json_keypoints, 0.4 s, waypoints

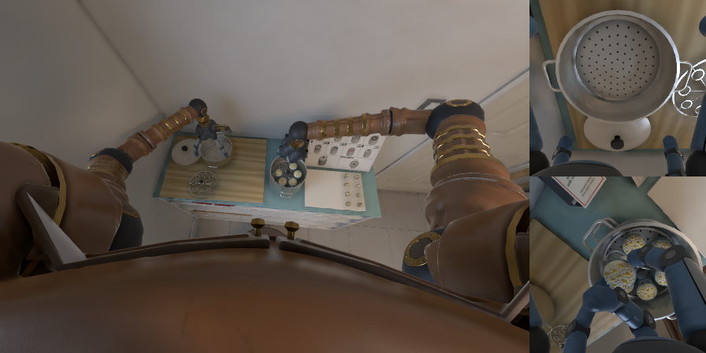R 574 -87 228, 18 -1 -98, -98 5 -18, 96, tips 0 -141 158, 30 0 179, 0 -26 113, -31 0 179. L 675 374 143, -1 0 -100, -67 -74 1, 195, tips 0 124 169, 123 0 170, 0 -124 170, -124 0 170. Base. Camera 97 7 1051, 39 4 -92, 10 -100 0
{"right": {"points": [552.1, -84.8, 346.0, 630.9, -89.3, 238.7, 517.2, -83.8, 217.4], "thumb": [0.0, -141.3, 158.2], "index": [30.3, 0.1, 179.1], "middle": [0.0, -25.9, 113.1], "ring": [-30.8, -0.1, 179.4]}, "left": {"points": [675.8, 373.9, 262.7, 602.5, 294.3, 143.3, 747.7, 453.4, 142.2], "thumb": [0.0, 124.2, 169.5], "index": [123.4, -0.2, 170.3], "middle": [-0.1, -123.7, 170.4], "ring": [-123.6, 0.1, 170.0]}, "base": [0.0, 0.0, 0.000]}

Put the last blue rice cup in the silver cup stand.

{"right": {"points": [552.9, -76.5, 345.4, 628.0, -57.5, 237.2, 518.0, -85.6, 217.2], "thumb": [0.0, -141.5, 157.9], "index": [20.7, 0.0, 175.2], "middle": [0.0, -25.8, 113.0], "ring": [-21.6, 0.0, 176.0]}, "left": {"points": [675.8, 373.9, 262.8, 602.7, 294.5, 143.3, 747.5, 453.2, 142.3], "index": [123.3, -0.3, 170.3], "middle": [-0.1, -124.1, 170.2], "ring": [-123.6, 0.2, 169.9]}, "base": [0.0, -0.1, 0.000]}
